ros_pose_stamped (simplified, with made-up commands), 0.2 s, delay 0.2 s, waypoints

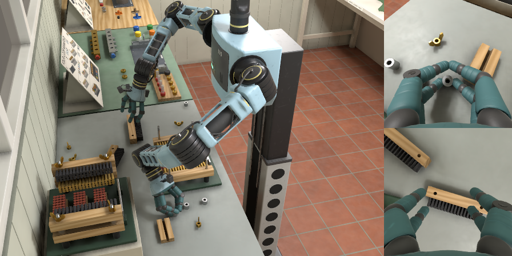R 423 -271 110, 37 10 -92, 26 -97 0, 72, tips 19 -44 131, 19 44 131, -19 44 131, -19 -44 131. L 336 239 28, -35 61 -71, 87 50 0, 0, tips 19 7 128, 19 -5 126, -19 -15 130, -19 15 130. Base. Camera 513 1227 1115, -19 -78 -59, -97 24 -1
right_pose: {position: {x: 0.4228, y: -0.2712, z: 0.1100}, orientation: {x: -0.973, y: -0.127, z: -0.193, w: 0.026}}
right_gripper: {position: 0.0724}
right_thumb: {thumb_x: 0.0185, thumb_y: -0.0441, thumb_z: 0.1307}
right_index: {index_x: 0.0186, index_y: 0.0445, index_z: 0.1313}
right_middle: {middle_x: -0.0186, middle_y: 0.0444, middle_z: 0.1312}
right_ring: {ring_x: -0.0186, ring_y: -0.0437, ring_z: 0.1310}
left_pose: {position: {x: 0.3363, y: 0.2395, z: 0.0285}, orientation: {x: -0.461, y: -0.801, z: -0.192, w: 0.331}}
left_gripper: {position: 0.0000}
left_thumb: {thumb_x: 0.0186, thumb_y: 0.0075, thumb_z: 0.1276}
left_index: {index_x: 0.0186, index_y: -0.0049, index_z: 0.1262}
left_middle: {middle_x: -0.0186, middle_y: -0.0149, middle_z: 0.1300}
left_ring: {ring_x: -0.0186, ring_y: 0.0147, ring_z: 0.1301}
base: {forward: 0.0000, left: 0.0000, turn_left: 0.000}

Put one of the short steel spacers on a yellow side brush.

right_pose: {position: {x: 0.4225, y: -0.2706, z: 0.1105}, orientation: {x: -0.972, y: -0.131, z: -0.193, w: 0.023}}
right_gripper: {position: 0.0723}
right_thumb: {thumb_x: 0.0185, thumb_y: -0.0445, thumb_z: 0.1306}
right_index: {index_x: 0.0186, index_y: 0.0442, index_z: 0.1313}
right_middle: {middle_x: -0.0186, middle_y: 0.0441, middle_z: 0.1313}
right_ring: {ring_x: -0.0186, ring_y: -0.0450, ring_z: 0.1310}
left_pose: {position: {x: 0.3363, y: 0.2389, z: 0.0368}, orientation: {x: -0.462, y: -0.800, z: -0.191, w: 0.332}}
left_thumb: {thumb_x: 0.0186, thumb_y: 0.0092, thumb_z: 0.1279}
left_index: {index_x: 0.0186, index_y: -0.0058, index_z: 0.1266}
left_middle: {middle_x: -0.0186, middle_y: -0.0054, middle_z: 0.1260}
left_ring: {ring_x: -0.0186, ring_y: 0.0052, ring_z: 0.1261}
base: {forward: 0.0002, left: -0.0005, turn_left: 0.000}
